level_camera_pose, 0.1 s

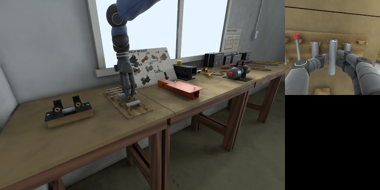R -91 243 638, 4 100 -7, 52 -8 -85, 16, tips 0 -20 176, 15 19 178, -15 19 178. Camera 311, -2 37 93, 100 5 0
R477561410504600493552492415016t500500500i500500500m500500500

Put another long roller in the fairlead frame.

R477560410504600493552492415001t500521491i500482493m500483494
